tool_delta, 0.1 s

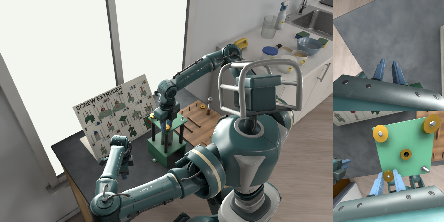R 18 840 805, 0 100 0, 72 0 69, 27. L -164 1006 675, -1 100 1, -13 -1 99, 22. Base. Camera 1090, 1 68 73, 100 -2 0

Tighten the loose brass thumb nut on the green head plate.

R499501499499501552473 L500500500 B500500500
